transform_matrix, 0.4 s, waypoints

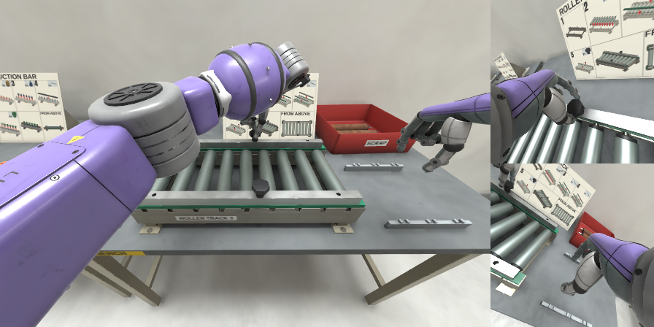R 482 -357 1002, 0 0 -100, 100 0 0, 36, tips 15 12 124, 15 82 126, 7 44 74, -10 41 66. L 684 -31 950, 0 0 -100, -76 -65 0, 13, tips 1 -27 124, 30 -65 126, 6 -44 70, -10 -42 61. Base. Head 0 39. Camera 202 0 1204, 78 0 -63, 0 -100 0
right matrix: -0.001 1.000 -0.002 0.482 1.000 0.001 0.001 -0.357 0.001 -0.002 -1.000 1.002; gripper: 0.036; thumb: 0.015 0.012 0.124; index: 0.015 0.082 0.126; middle: 0.007 0.044 0.074; ring: -0.010 0.041 0.066
left matrix: 0.646 -0.763 0.004 0.684 -0.763 -0.646 -0.003 -0.031 0.005 -0.001 -1.000 0.950; gripper: 0.013; thumb: 0.001 -0.027 0.124; index: 0.030 -0.065 0.126; middle: 0.006 -0.044 0.070; ring: -0.010 -0.042 0.061
base: 0.000 0.000 0.000
head: 0.001 0.678

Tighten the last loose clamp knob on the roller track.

right matrix: -0.001 1.000 -0.002 0.481 1.000 0.001 0.000 -0.357 0.000 -0.002 -1.000 1.002; thumb: 0.015 0.011 0.124; index: 0.015 0.081 0.125
left matrix: 0.646 -0.763 0.004 0.684 -0.763 -0.646 -0.002 -0.030 0.004 -0.001 -1.000 0.950; gripper: 0.016; thumb: -0.003 -0.023 0.124; index: 0.033 -0.068 0.126; ring: -0.010 -0.042 0.062
